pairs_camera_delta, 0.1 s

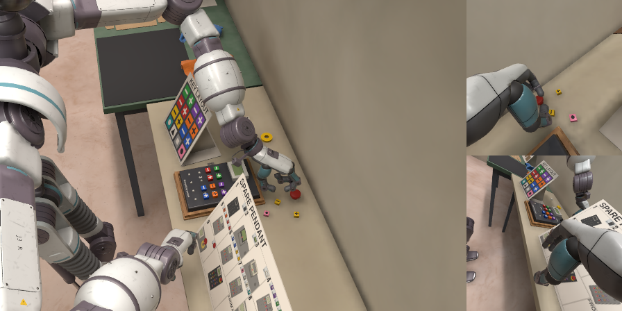R -153 298 1370, 1 63 78, 37 -72 58, 70, tips 21 13 153, 30 103 155, 6 104 155. L 152 114 1587, 12 79 60, -99 4 14, 12, tips 24 -35 133, 26 -81 135, 9 -54 93. Base. Camera 2094, 1 -67 -74

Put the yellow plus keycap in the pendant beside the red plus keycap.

R: position x=+0 y=+0 z=+0 rotation rx=+0.1 ry=+0.0 rz=+0.0 thumb thumb_x=+0 thumb_y=+0 thumb_z=+0 index index_x=+0 index_y=+0 index_z=+0 middle middle_x=+0 middle_y=+0 middle_z=+0 | L: position x=+34 y=+38 z=+3 rotation rx=-0.3 ry=+0.4 rz=-1.7 grip=-1 thumb thumb_x=+0 thumb_y=+0 thumb_z=+0 middle middle_x=+0 middle_y=+0 middle_z=+0
